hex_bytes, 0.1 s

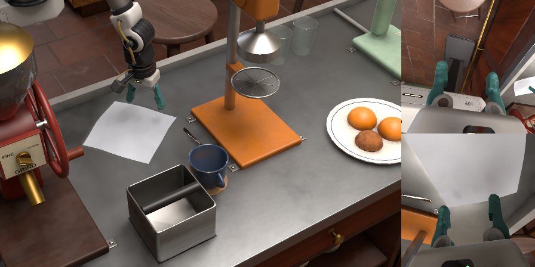R -134 987 1163, 4 100 -2, -92 4 39, 72. L -271 805 1633, 0 100 0, 52 0 -86, 72. Camera 1905, 0 69 73, 100 0 0

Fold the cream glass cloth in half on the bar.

7CF83D8897DE7F97E2000800800800800800800000
